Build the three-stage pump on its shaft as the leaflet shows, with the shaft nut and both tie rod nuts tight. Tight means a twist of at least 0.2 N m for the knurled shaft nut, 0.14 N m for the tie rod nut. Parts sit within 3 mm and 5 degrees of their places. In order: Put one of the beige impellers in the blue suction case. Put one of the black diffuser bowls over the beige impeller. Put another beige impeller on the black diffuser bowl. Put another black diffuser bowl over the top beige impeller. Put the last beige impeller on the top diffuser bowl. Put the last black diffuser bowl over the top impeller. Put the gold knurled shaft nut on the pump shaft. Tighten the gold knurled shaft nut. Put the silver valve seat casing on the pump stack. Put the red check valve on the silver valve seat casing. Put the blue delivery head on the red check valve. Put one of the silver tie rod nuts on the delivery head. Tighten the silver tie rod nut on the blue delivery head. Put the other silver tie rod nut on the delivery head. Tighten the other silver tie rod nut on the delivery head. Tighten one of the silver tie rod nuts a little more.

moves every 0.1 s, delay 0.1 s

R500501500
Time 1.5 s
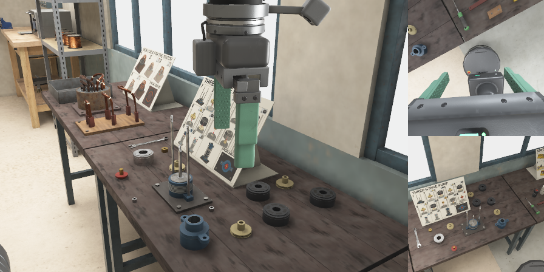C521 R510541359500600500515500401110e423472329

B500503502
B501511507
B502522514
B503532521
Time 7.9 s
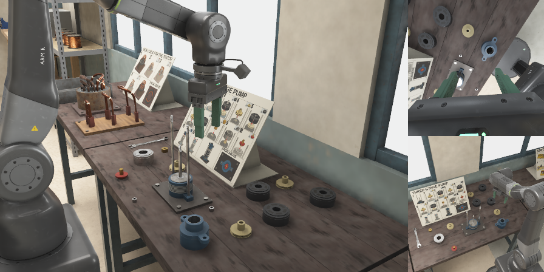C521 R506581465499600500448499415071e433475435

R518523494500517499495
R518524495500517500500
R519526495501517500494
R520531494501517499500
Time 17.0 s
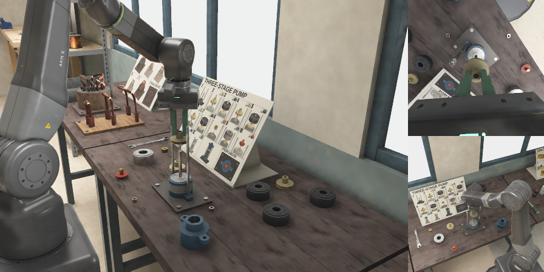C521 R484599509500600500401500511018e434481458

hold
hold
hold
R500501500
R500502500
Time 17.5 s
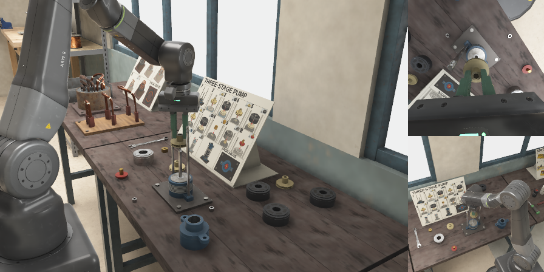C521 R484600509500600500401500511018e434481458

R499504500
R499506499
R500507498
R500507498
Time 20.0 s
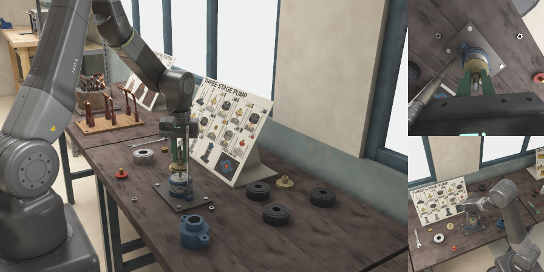C521 R484622509500600500401500511018e442489471

R500514499
R500511499
R500508499
hold
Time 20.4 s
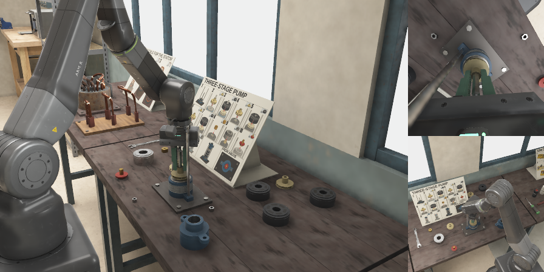C521 R484626509500600500401500511018e444492474

hold
hold
R500501499500500500515
hold
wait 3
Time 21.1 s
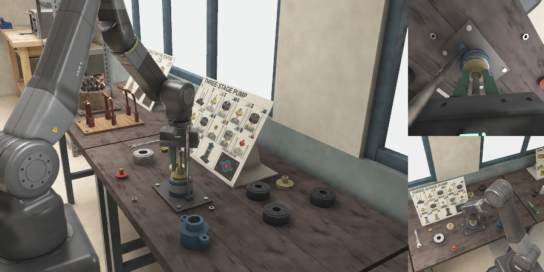C521 R484627509500600499401500511033e444492474

R500500498
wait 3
R500492499501500500504
R500482499
R500472498500500500500
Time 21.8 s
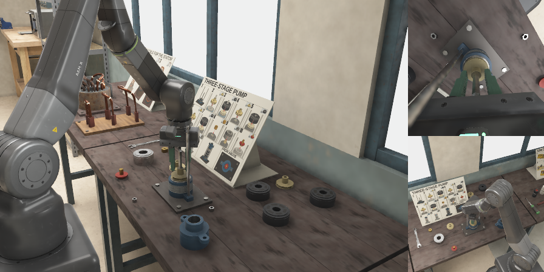C521 R484624509500600500401500511033e443490471

R500464498
R501456499
R501452499
R500451498
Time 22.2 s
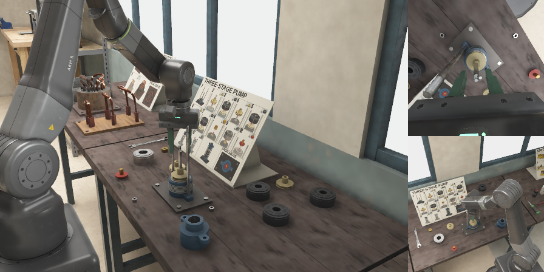C521 R484607509500600500401500511037e436482460

R500452498500500500504
R503453497
R509458494500499500510
R523476488500498501500
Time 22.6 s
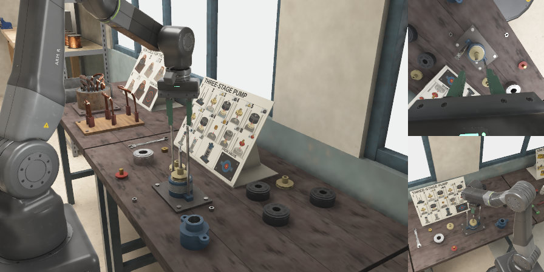C521 R485585509501600500401501511051e430477450

R537496483500497501510
R544507480500497500500
R545511479499497500510
R544511479499497500500
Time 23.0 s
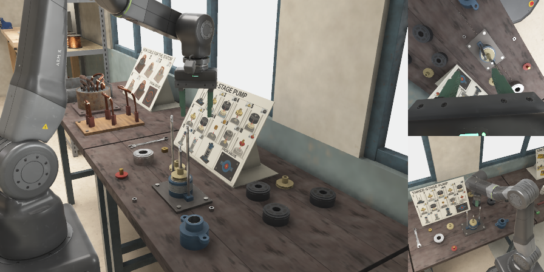C521 R501583501500600500400500507071e439480451

R544511479500497499509
R544512479500497499500
R543514479500497500507
R541519480500496500500
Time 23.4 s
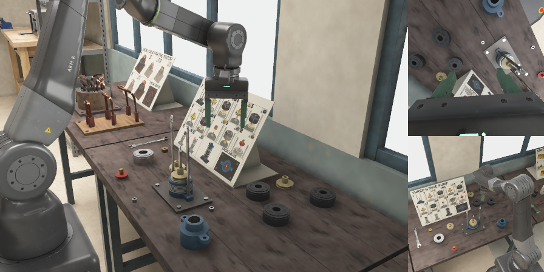C521 R521588493499600500400499502087e452486453

R537525481500496499505
R532532483500496499500
R528537484500496499500
R524541486500496499500
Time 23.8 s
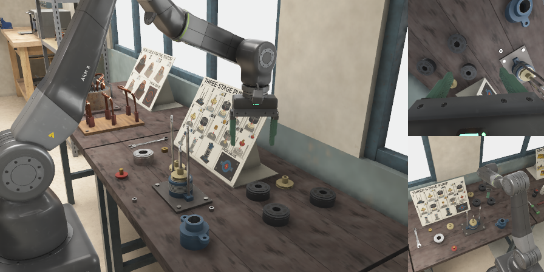C521 R537600485500600500400500496092e466494455

R520544488500496500504
R518545489501496500500
R517543489501496499500
R515538489500496499500
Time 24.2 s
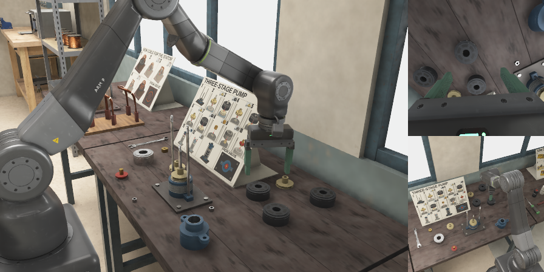C521 R546619480499600500401499490096e479505458

R512532491500497500500
R509524493500498500500
R506516495500499499504
R502508497500499499500
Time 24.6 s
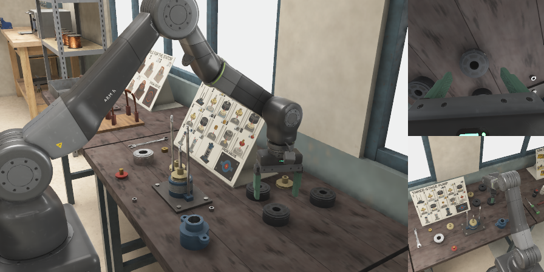C521 R551632477500600500401500485096e486512459

R500503498
hold
R500501499500500500504
hold
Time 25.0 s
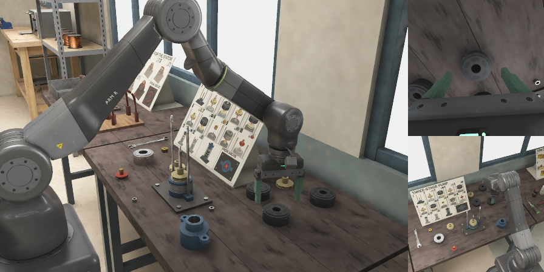C521 R551633477500600500401500485100e486513459

hold
R500506499500500500487
R500512499
R499516499
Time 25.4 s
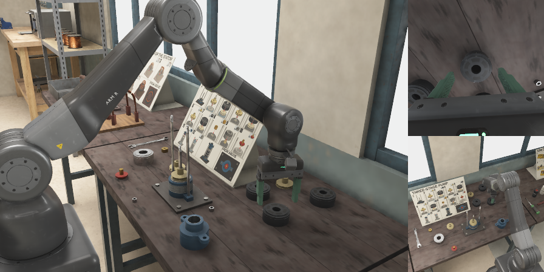C521 R551636477500600499401500485087e487514460

R499518499
R500516499
R500512499
R500506499
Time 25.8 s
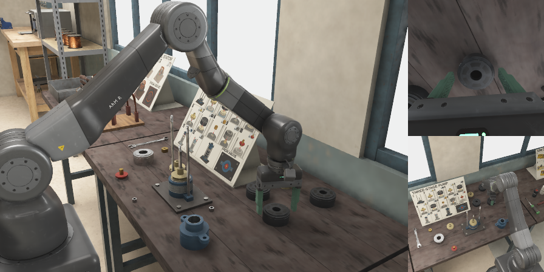C521 R551643477500600499401500485087e489518461

hold
hold
R500500499501500500460
R500501499501500500460
R500501498500500500460
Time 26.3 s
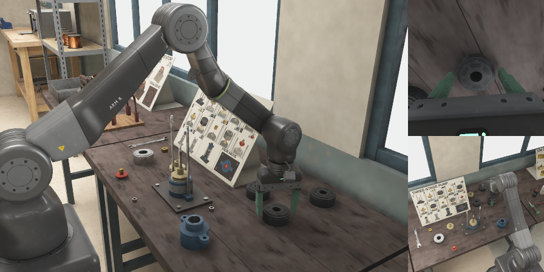C521 R551643477500600500401500485087e489518461

hold
R499500499500500500460
R499500499500500500490
R500500499500500500490
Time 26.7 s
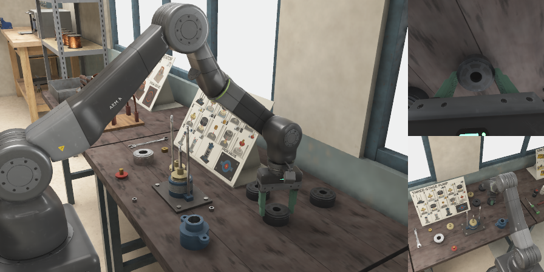C521 R551643477500600500401500485072e489518461

R500500499500500500490
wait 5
R500493499
R500484499
R500474498
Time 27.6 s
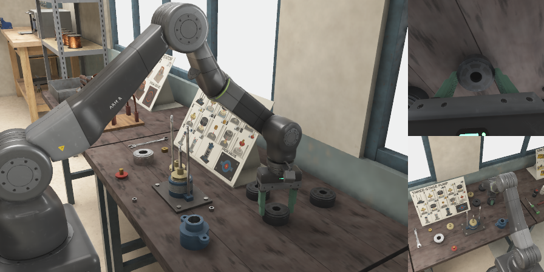C521 R551641477500600500401500485072e488516460

R500467499
R498462500
R494459502500501500500
R488459505500502500500
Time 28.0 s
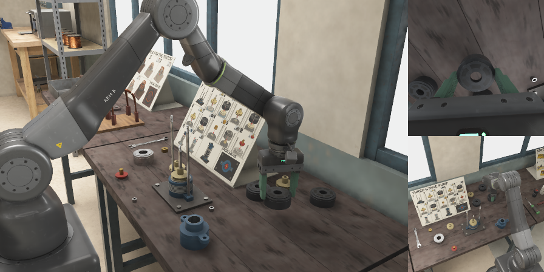C521 R551625477500600500401500485072e481507457

R482460508500503500500
R478463509500503501500
R475466510500504501500
R475468511500504500500
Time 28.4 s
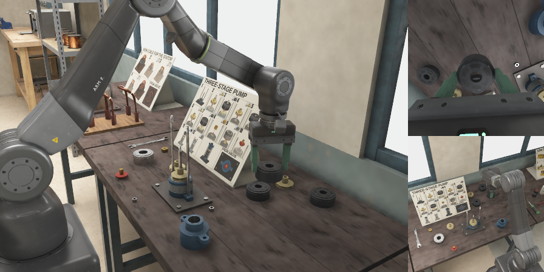C521 R542608481500600500401500489072e469496456

R474468512500504500500
R473468512501505500500
R472468513501504501500
R472468513500504501500
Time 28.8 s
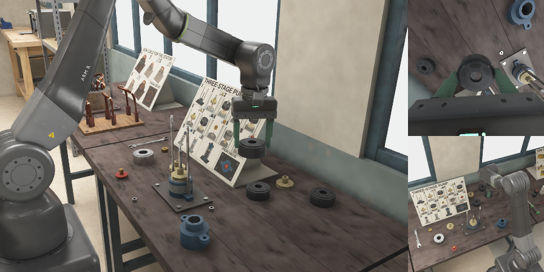C521 R530593487501600500400501496072e456488453

R473470512500504500500
R471472513500504500500
R468474514500504501500
R466478515500504501500
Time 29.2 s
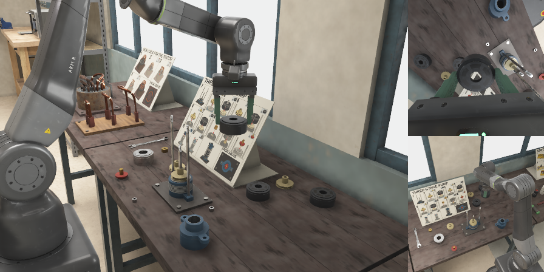C521 R518580494500600500400500503072e444481450

R464483515500504500500
R462488516500503500500
R460492517501502500500
R460496517501502501500
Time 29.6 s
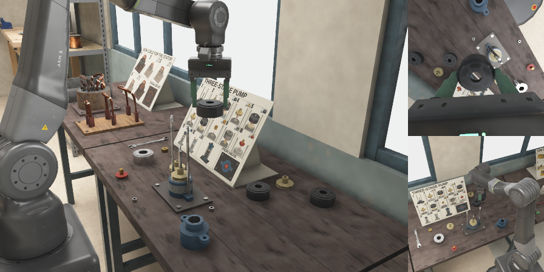C521 R501573502501600499400501508072e433478447

R461502515500502501500
R469515512
R478529509501501500500
R489539504
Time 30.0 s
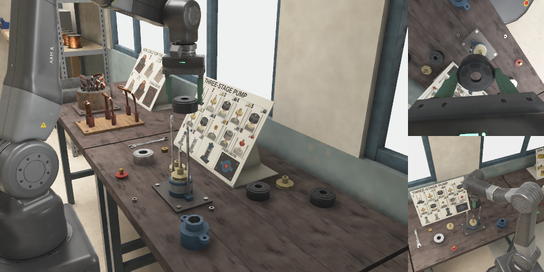C521 R486577508500600499401500510072e428477448

R497543500
R501545499
R501544499500500500500
R500538499
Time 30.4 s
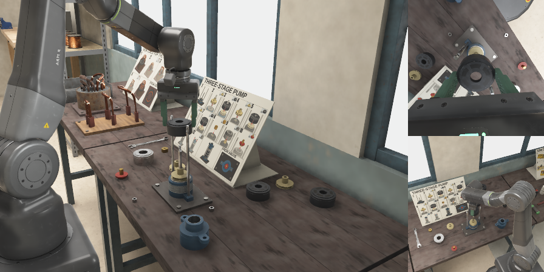C521 R484596509500600500401500511072e434481457

R500531499
R499523498
R499515498
R500508498
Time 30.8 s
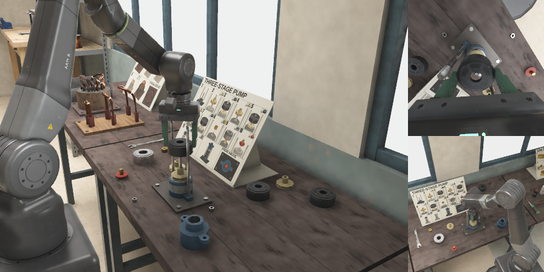C521 R484608509500600500401500511072e437484463

hold
hold
hold
R499504498
R499508498
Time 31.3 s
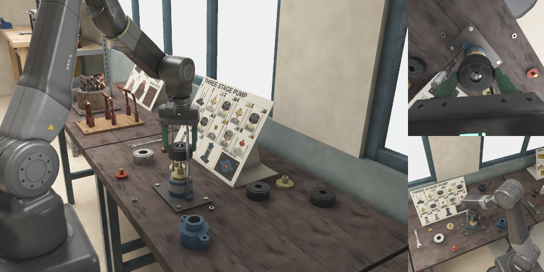C521 R484610509500600500401500511072e438485464

R499512498
R500515499
R500517499
R500518498
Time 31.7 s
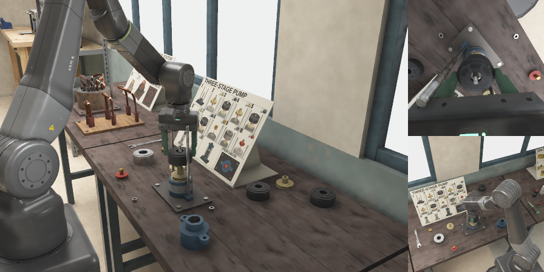C521 R484616509500600500401500511072e440487467

R500517498
R500516499
R500514499
R500510499
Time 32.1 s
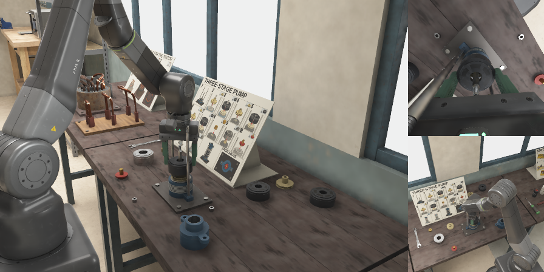C521 R484623509500600500401500511072e443490472

R499508498
R500506498
R500504499
R500503499
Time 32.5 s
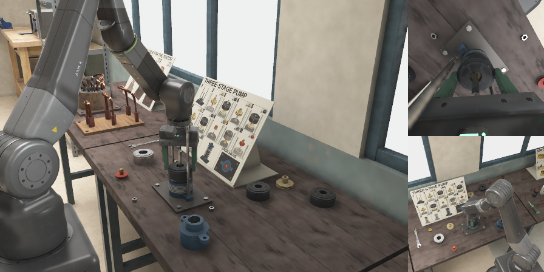C521 R484626509500600500401500511072e444492473

R500503499
hold
R500501498
hold
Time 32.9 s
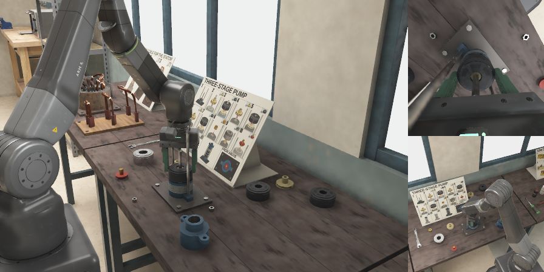C521 R484627509500600500401500511072e444492474

hold
R500501499500500500514
hold
hold
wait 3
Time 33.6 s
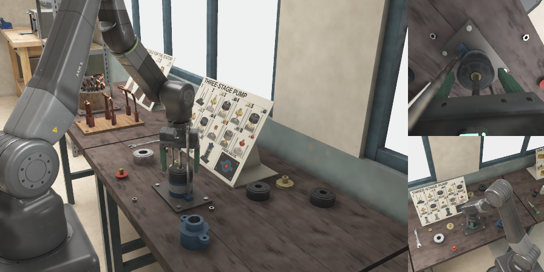C521 R484627509500600500401500511086e444492474

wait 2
R500492499
R500482499
R499471498
R500463498
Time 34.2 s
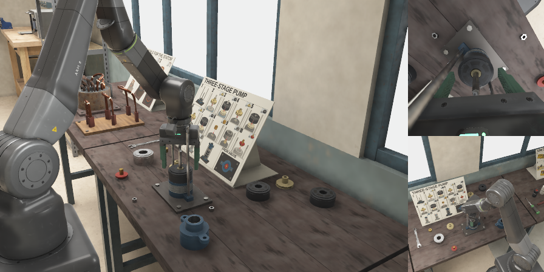C521 R484622509500600500401500511086e441488469

R500457498
R500453499
R500451499
R500452499500500500460
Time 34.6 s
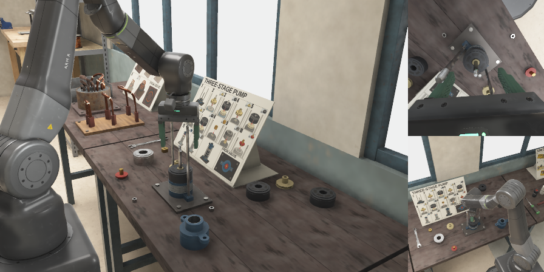C521 R484602509500600500401500511086e434481457

R500452501500500500460
R499455506500500501460
R497471522500500501469
R495489538
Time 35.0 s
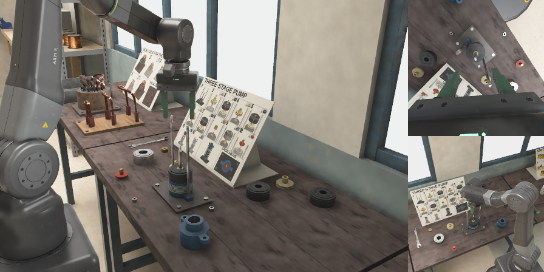C521 R483581512500600501401500511046e429478452

R494500547
R494504548
R494509546
R494514544
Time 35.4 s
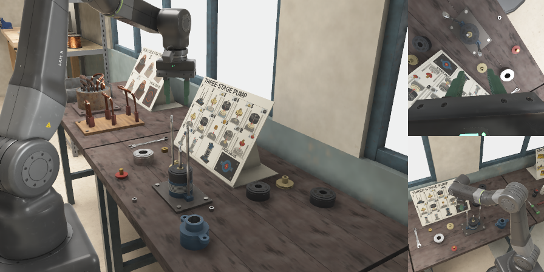C521 R481581533500600500401500511044e432484465

R495524539
R496534532
R497541525
R497545518
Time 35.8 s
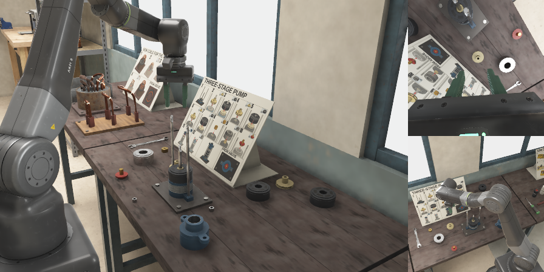C521 R479593550500600499401500511044e435493480

R498547510
R499549504
R499549501
R499548500
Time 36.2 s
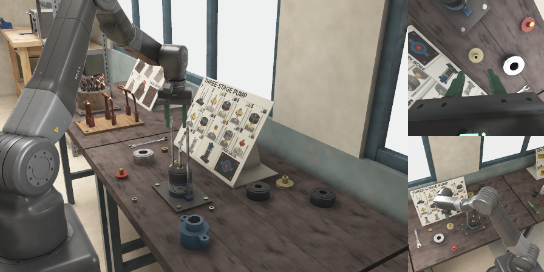C521 R478614554500600500401500511044e438502491

R499542499
R500535498
R501526498
R501518498
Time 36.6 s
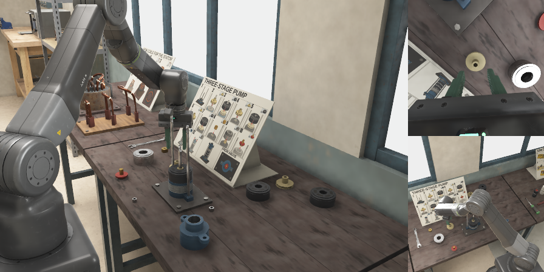C521 R478632555500600500401500511044e440510497

R500509499
hold
hold
hold
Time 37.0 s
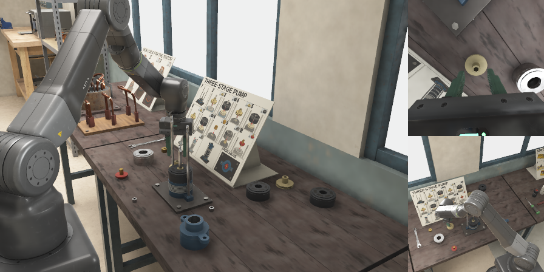C521 R478635555500600500401500511044e441511498

hold
R499505498500501500490
R499510498500502500500
R499515498500503500500
R500517499500504500500
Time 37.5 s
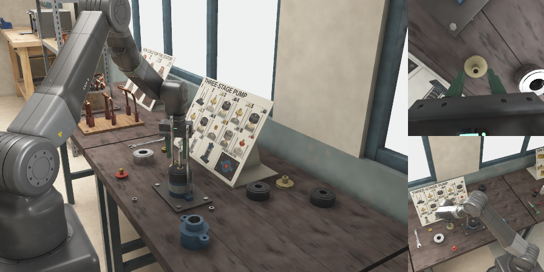C521 R478639554500600500401500514043e441513500

R500515499
R500511498500502500500
hold
R500502499
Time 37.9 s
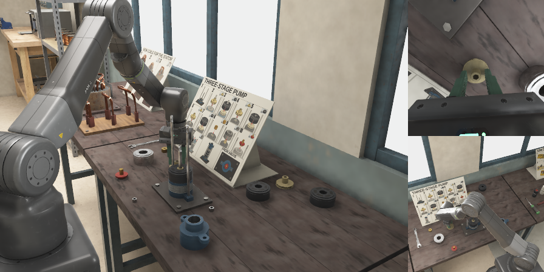C521 R478644554500600499401500517034e442516502

R500500499501500499466
hold
R499500498500500500500
hold
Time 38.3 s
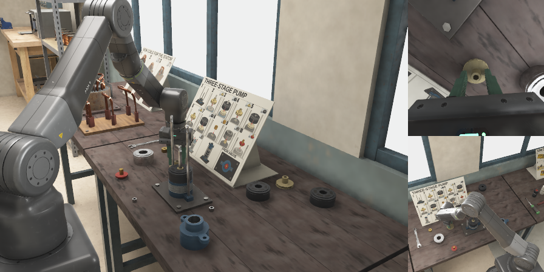C521 R478644554500600500401500517034e442516502

hold
R500500499
hold
hold
R500492499
